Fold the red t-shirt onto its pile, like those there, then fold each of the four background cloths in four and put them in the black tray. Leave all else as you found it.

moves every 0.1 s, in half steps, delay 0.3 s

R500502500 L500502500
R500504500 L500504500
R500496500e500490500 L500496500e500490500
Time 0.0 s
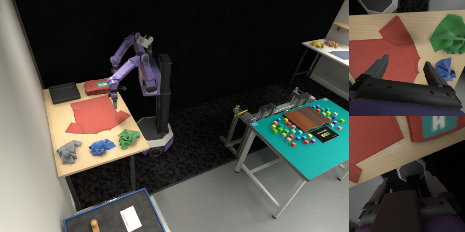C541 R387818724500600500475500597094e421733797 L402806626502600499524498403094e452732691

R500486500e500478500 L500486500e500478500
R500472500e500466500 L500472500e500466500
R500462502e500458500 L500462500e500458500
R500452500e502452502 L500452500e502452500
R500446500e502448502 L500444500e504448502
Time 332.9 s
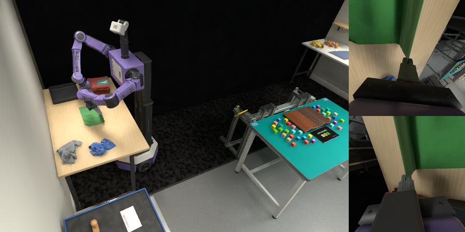C541 R342832680549586511422549461002e316716721 L370829615553584506577449538002e410758573

R455550474504500490500 L457550472504500490500
R455550476504500490500 L457550472504502492500
R455550478504500492500 L455550472504502492500
R453550478504500492500 L455550474504500492500
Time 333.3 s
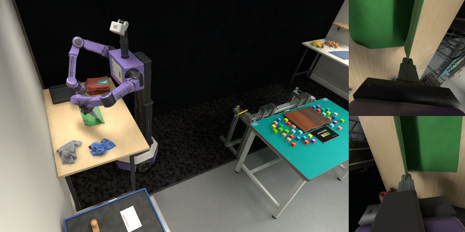C541 R334839675556582514426557463002e312728716 L362836610559580510573442536002e402761579

R453552480504500494500 L457550476502500492500
R457550480504500494500 L463546478502500494500
R465546482502500496500 L467544478502502496500
R473536485502500496500 L473538481
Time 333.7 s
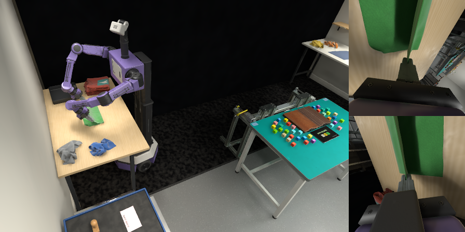C541 R326846671560578516429562465002e310740710 L354844606563576512569437535002e394766588

R479528489 L479528485500502498500
L487518489
R492512500
L498508496
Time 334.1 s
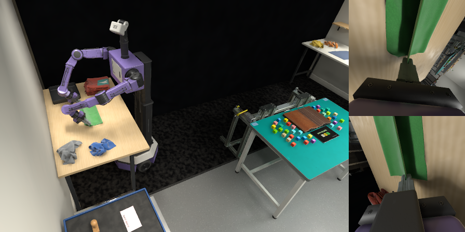C541 R320852668563576517431564466002e311749707 L349850603566574513567434533002e388772598

hold
hold
R490506500 L494506496500500502500
R484506497 L490506494
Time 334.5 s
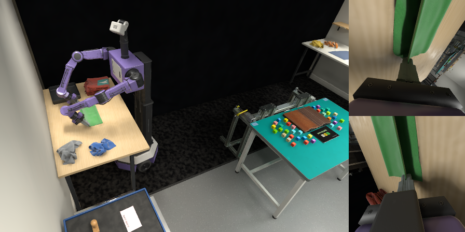C541 R319854668563576517431565466002e311750706 L348851602566574513567434533002e387773600

R480508497500500502500 L486506493498500502500
R482508499 L486506491498500502500
R486506499
R492506502500498502500
